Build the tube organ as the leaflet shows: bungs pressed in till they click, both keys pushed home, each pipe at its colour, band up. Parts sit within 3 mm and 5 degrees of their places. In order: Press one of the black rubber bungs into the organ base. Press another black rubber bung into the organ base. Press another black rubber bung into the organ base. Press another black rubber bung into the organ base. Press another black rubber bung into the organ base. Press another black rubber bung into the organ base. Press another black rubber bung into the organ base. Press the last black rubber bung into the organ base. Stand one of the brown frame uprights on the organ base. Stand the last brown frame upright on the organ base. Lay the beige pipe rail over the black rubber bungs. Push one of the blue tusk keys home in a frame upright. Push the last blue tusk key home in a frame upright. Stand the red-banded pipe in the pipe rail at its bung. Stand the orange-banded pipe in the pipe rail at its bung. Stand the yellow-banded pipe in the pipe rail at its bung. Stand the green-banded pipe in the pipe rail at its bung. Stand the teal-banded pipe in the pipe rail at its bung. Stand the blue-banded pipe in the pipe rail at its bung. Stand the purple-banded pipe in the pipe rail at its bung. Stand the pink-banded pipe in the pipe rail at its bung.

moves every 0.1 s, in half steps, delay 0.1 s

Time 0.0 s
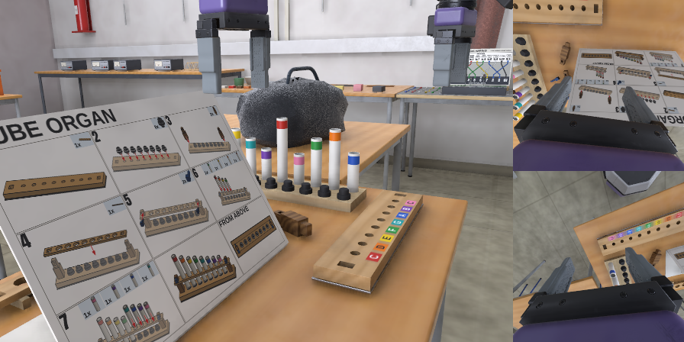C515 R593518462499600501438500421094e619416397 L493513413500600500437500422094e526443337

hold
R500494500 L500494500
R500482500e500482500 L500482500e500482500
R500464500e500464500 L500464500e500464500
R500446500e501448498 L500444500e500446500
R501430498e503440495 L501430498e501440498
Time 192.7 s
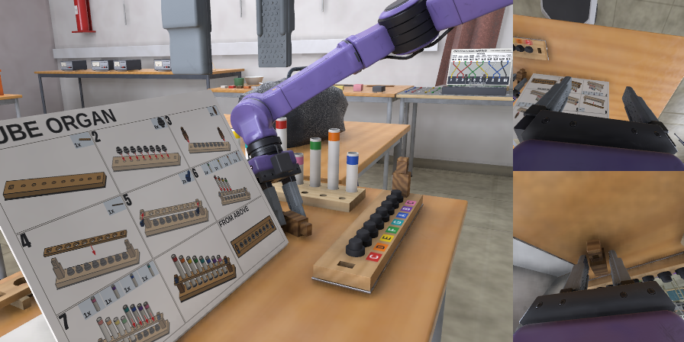C515 R515579443530586459580501560039e572490466 L498503335500600500445500417094e520479261

hold
hold
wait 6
R502486501
R502470501
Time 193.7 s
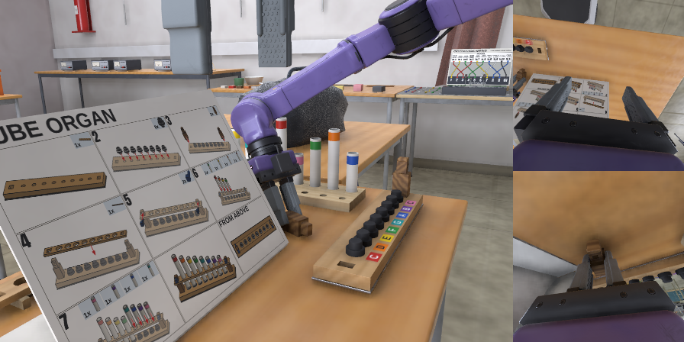C515 R515579443530586460580501560025e573490466 L498503335500600500445500417094e520479261

R503446499
R505432496503498502500
R509432494512494511500
R515444489521492519500
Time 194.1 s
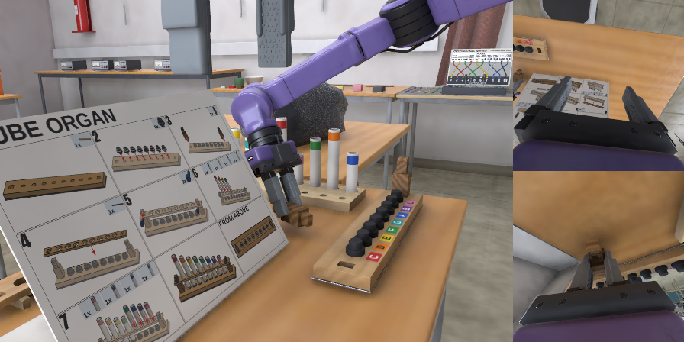C515 R515573443529587460580501560025e574486470 L498503335500600500445500417094e520479261

R519460484528490527500
R521468480533488530500
R520472478533488530500
R518472478534488531500
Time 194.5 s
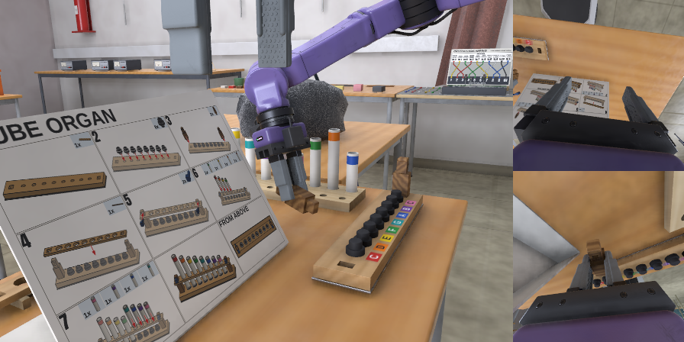C515 R518566441520594473577502564025e580478478 L498503335500600500445500417094e520479261

R516472477532488532500
R514474476533488533500
R515474474533488533500
R517474473533488533500
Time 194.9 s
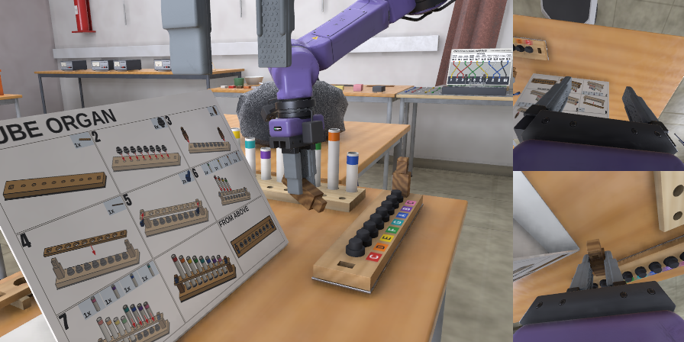C515 R520561438505599491572503569025e583471482 L498503335500600500445500417094e520479261

R517472468533488533500
R517472465533488533500
R517476458533488533500
R517478454532488534500e466478472
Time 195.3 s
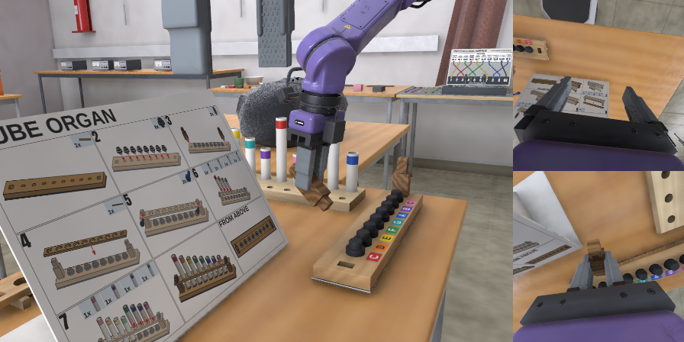C515 R523557434487599509567502574025e582465482 L498503335500600500445500417094e520479261

R517482451531488533500
R516482448529488535500
R515486443528488537500
R515488435529490539500
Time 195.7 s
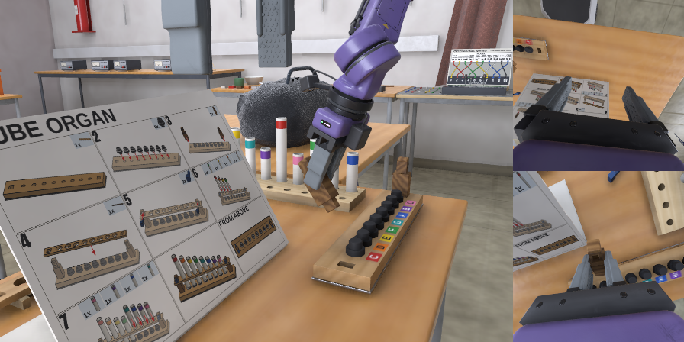C515 R525554427469592523562501579025e577461477 L498503335500600500445500417094e520479261

R516492428529490539500
R518496420527490538500
R519498416527488538500
R521500413526488540500
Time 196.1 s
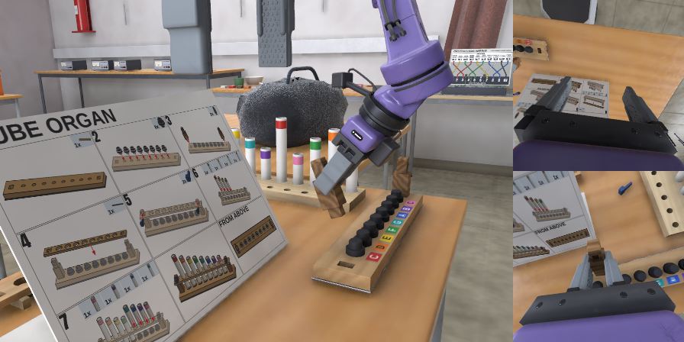C515 R528553416450580534557501582025e566460464 L498503335500600500445500417094e520479261

R523498411526488540500e437522342
R521500413524488539500e454540349
R518516425522490532500e472560379
R510534444516492526500e489582422
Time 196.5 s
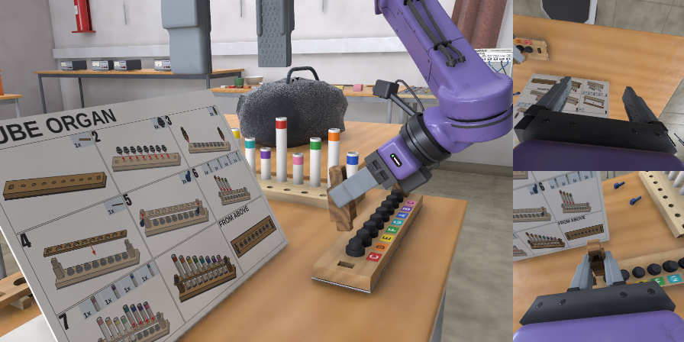C515 R531552403433562540552500585025e555462441 L498503335500600500445500417094e520479261

R506544467e501586464
R503546485504498508500e509578494
R502532497
hold
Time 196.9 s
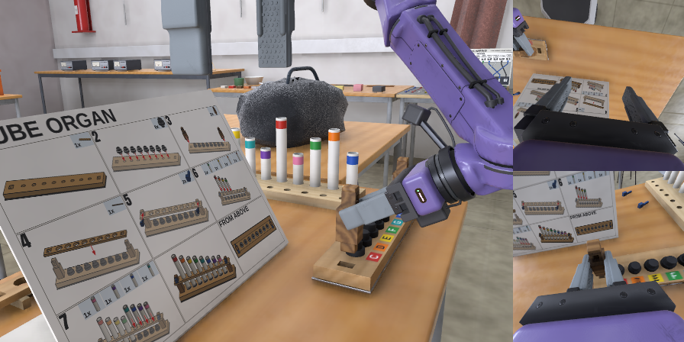C515 R532558396425551542549500587025e554474432 L498503335500600500445500417094e520479261

R500508500
hold
hold
hold
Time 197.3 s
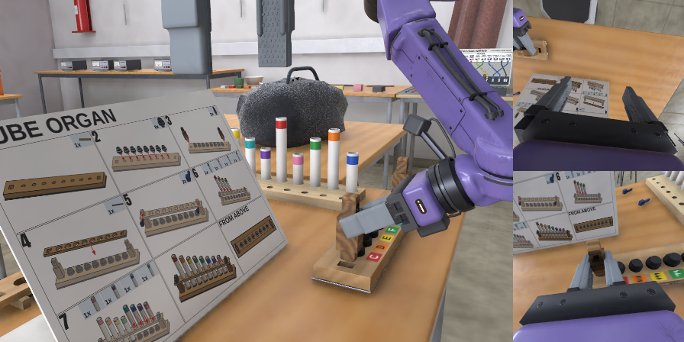C515 R532560396425551542549500587025e555477433 L498503335500600500445500417094e520479261

hold
R499500497e501508503
R498500496502500501500
R496502495e504518505
R495502494501500503500
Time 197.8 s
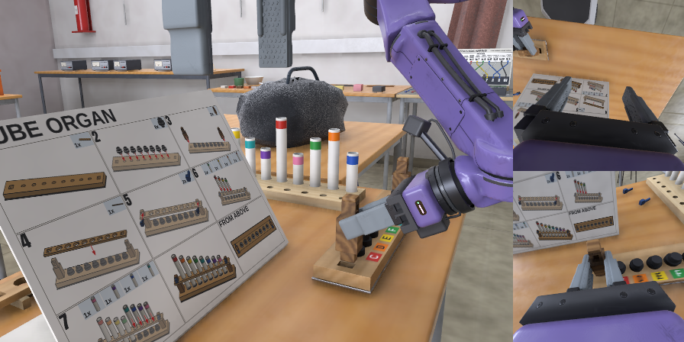C515 R532560396425551542549500587025e555478433 L498503335500600500445500417094e520479260

R496506495e508524510
R495510497
R498512499e508526513
R497512501
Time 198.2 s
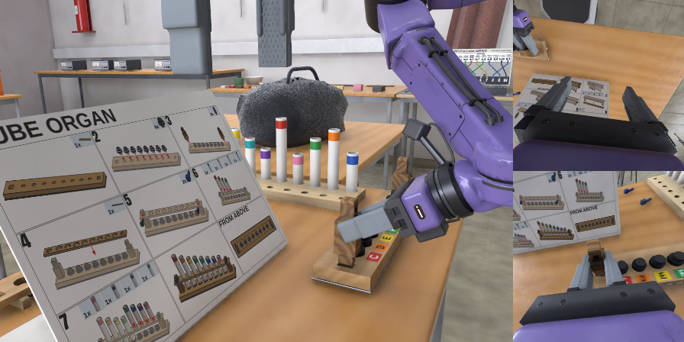C515 R531561395425550542549500587025e556481434 L498503335500600500445500417094e520479261

R500514500e511526512
R500514500
R500500500e498496499
hold
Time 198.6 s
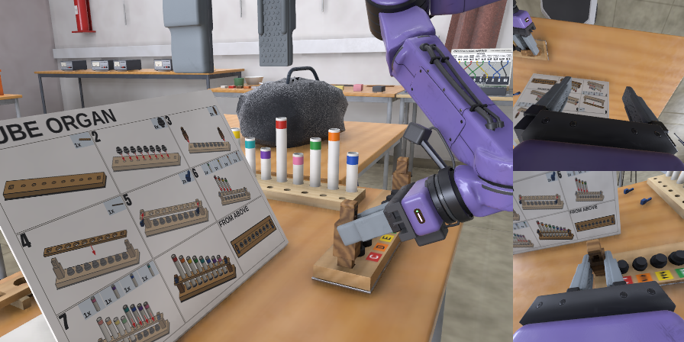C515 R531562395424549543549500587025e557484435 L498502335500600500445500417094e520479261

hold
hold
hold
hold
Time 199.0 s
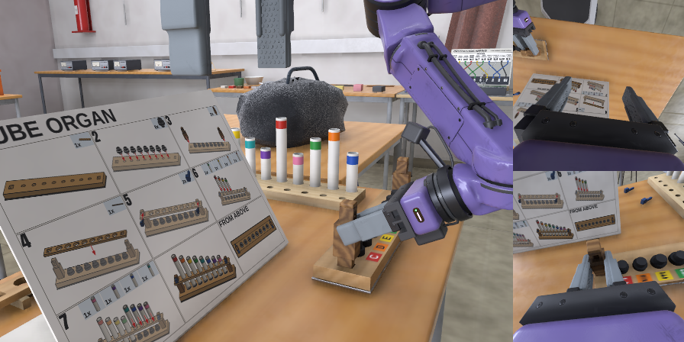C515 R531562395425550542549500587025e556483435 L498503335500600500445500417094e520479261

hold
hold
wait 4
R502500501e503506507
R503500502
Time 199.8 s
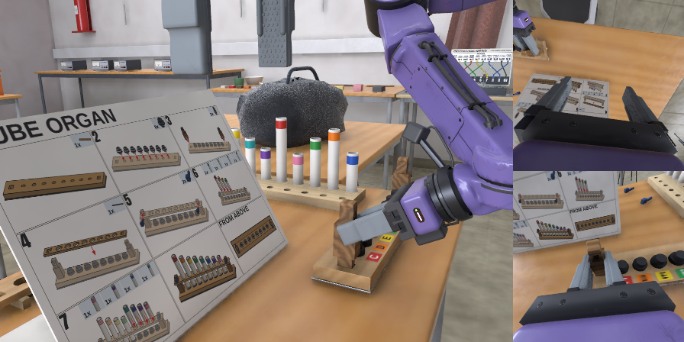C515 R531562395425550542549500587025e556483435 L498503335500600500445500417094e520479261

R505502503e507516515
R503506502501500498500
Re510522514
R500508500
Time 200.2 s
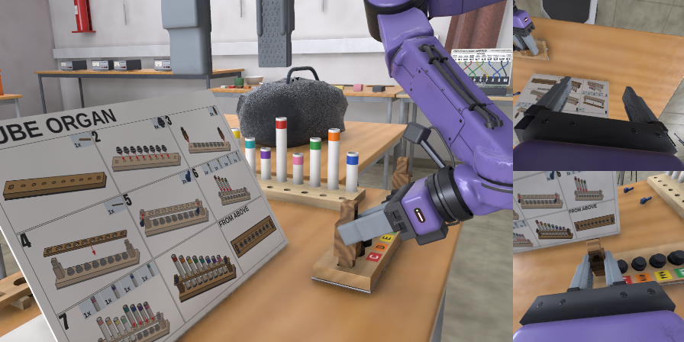C515 R531562395424550542549500587025e557484436 L498503335500600500445500417094e520479261

R501510498e510524514
R501510498
R501508498e513524514
R501508498
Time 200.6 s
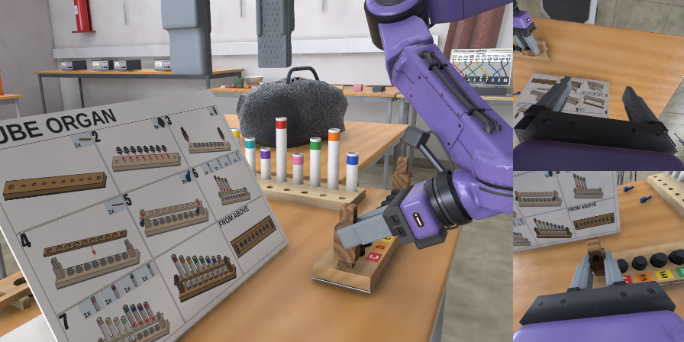C515 R531564395425550543549499587025e558488438 L498503335500600500445500417094e520479261

R499510497e513526514
R499510497
R501510498
R501508498
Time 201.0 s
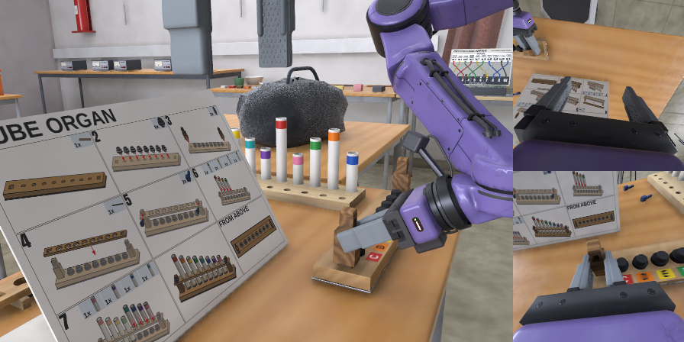C515 R531565395425550543549499587025e560491439 L498503335500600500445500417094e520479261

R501508498
R501508498
R501508498
hold
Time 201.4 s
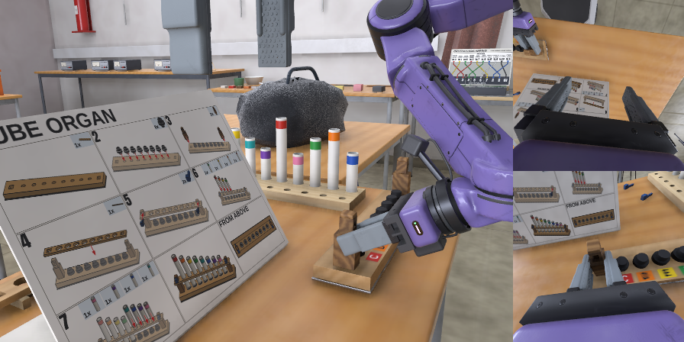C515 R531566395425550543549499587025e560492439 L498503335500600500445500417094e520479261

hold
hold
R500500500500500500500
R501500498
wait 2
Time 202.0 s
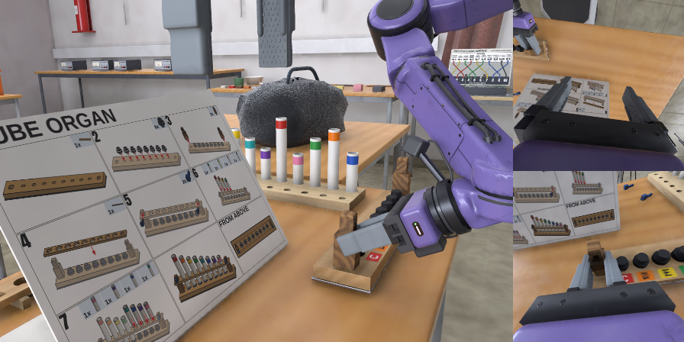C515 R531566395425550543549499587025e560492439 L498503335500600500445500417094e520479261

hold
hold
R501500498498500499500
hold
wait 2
